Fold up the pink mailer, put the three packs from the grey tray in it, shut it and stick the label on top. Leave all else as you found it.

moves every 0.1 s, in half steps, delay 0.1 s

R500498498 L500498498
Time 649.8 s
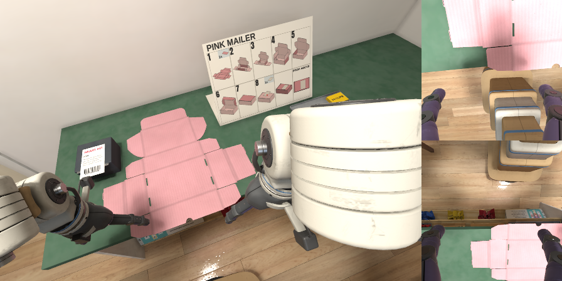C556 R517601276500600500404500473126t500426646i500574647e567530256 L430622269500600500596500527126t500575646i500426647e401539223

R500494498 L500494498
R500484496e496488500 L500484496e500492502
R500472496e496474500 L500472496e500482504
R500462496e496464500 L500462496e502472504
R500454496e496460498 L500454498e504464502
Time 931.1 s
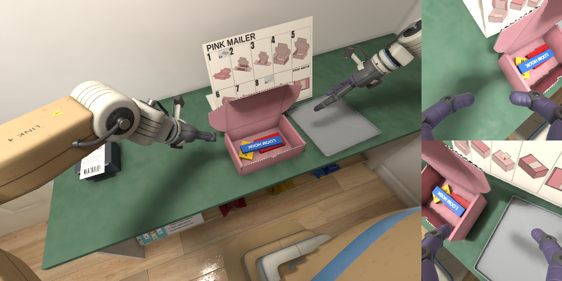C556 R579615363449585512561526575109t500437646i500563647e662538329 L481615330532586541595474480044t500531630i500470630e431537255

R465496509502494500500t500506500i500489500 L525496528502506500500
R464496507502494502500t500505500i500489500 L525496528500504500500
R464496507500494502500t500505500i500488500 L523498528500504500500
R468498507500496500500t500507500i500489496 L521498528502506500500
R480498504t500508500i500489492 L514496517
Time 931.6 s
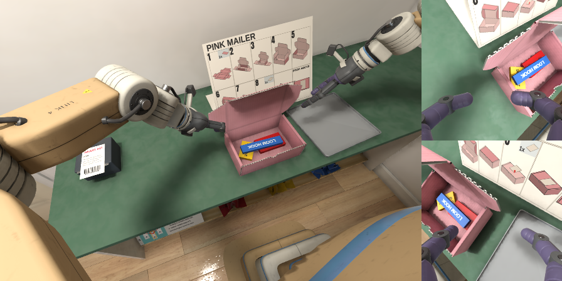C556 R569614366448585509556526578085t500446646i500547647e652538333 L487615338534585539593474475046t500532630i500469630e436537264

R494498499500498500500t500508500i500487485 L504496504
Rt500508497i500490487
Rt500508494i500496493
R502496498t500508491i500498497
Rt500510488
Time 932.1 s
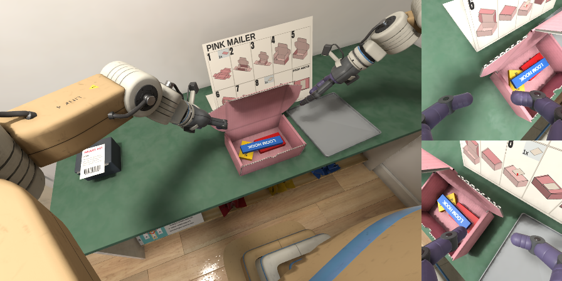C556 R568615366448585508556526579056t500459642i500532632e649538334 L488615340535585540593474474046t500532630i500469630e438537266

Rt500509494i500497499
Rt500509500i500487495
Rt500498502i500500499
R495498508502498500500t500499495i500503500 L499498508500502500500
R478498528502492500500i500507502 L497498534500508500500
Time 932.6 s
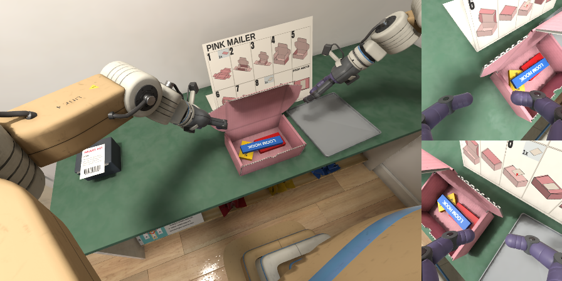C556 R568614366448585508556526579041t500468636i500526629e649538334 L488615340535585540593474474046t500532630i500469630e438537266

R463498539500488500500 L502496550500512500500
R456496530500490500500e429492514 L514496549500512500500
R455494510500494500500e438488507 L529496538
R455494490e450488504 L542496522
R462496481e464496501 L543496510
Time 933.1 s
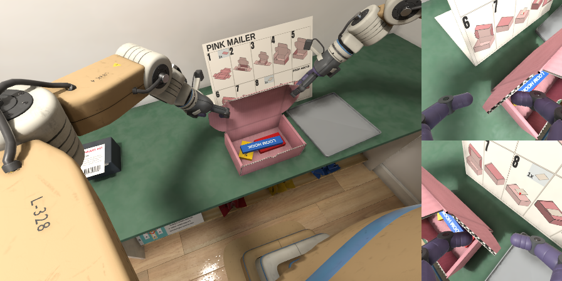C556 R555614373448585503549527583046t500468630i500531630e633536336 L494615352538585536590474466046t500532630i500469630e448537277

R483496487502500500500 L522496502
hold
L502498498
L502498498500502500500
hold
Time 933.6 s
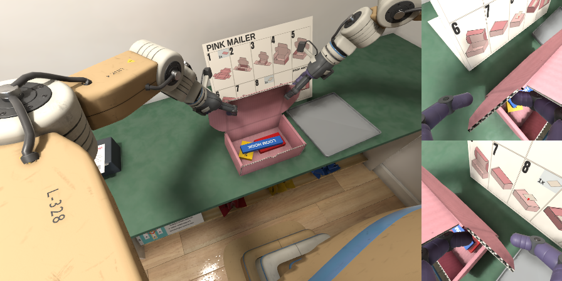C556 R553614372448585504549526583046t500468630i500531630e632536336 L497615353538585536590474466046t500532630i500469630e450537278

hold
R497498494500528500500 L504496496500470500500
R495498490500558500500 L507496493500440500500
R497496484502568500500 L513496491500432502500
R499496484502568500500 L513496489500432502500
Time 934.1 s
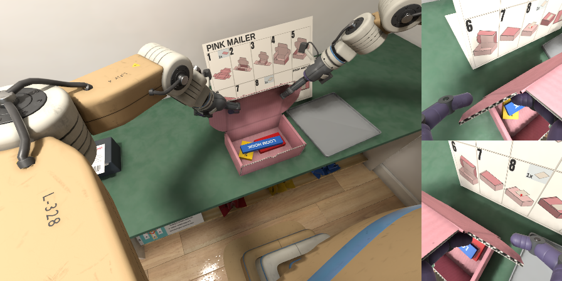C556 R552614371451585518570526566047t500468630i500531630e634537336 L497615352526585545596474493046t500532630i500469630e449538277

R498496482500568502500 L513498487500432500500
R496498478500570500500 L517498484500430500500t500501501i500501500
R492500475500570500500t500501501i500497499 L521498486500432502500t500497500i500505499
R486500473500566500500t500504500i500492498 L525500488500434502500t500497499i500507498e589496551
R473500470500554498500 L536500493500444500500i500505499e598490546
